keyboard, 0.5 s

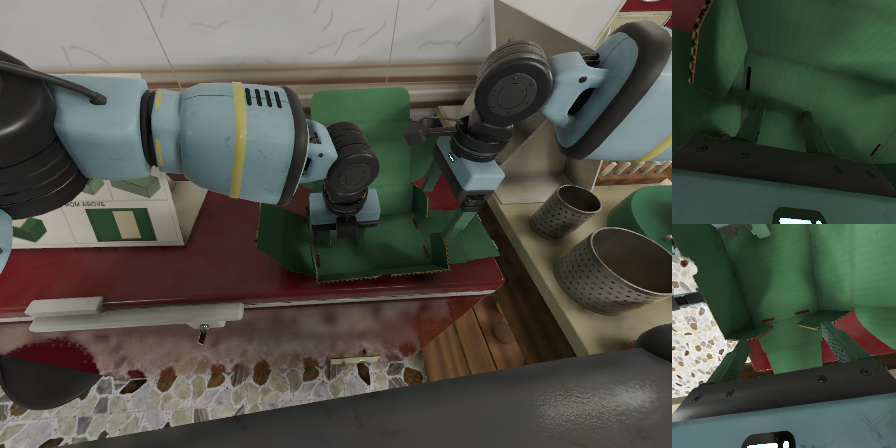R 182 334 300, -7 100 -1, -9 0 100, 100. L 13 416 284, 0 100 6, 100 0 9, 49. Base. Head -8 52. Camera 431, 0 79 62, 100 0 0

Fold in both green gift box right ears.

R> f9 w1
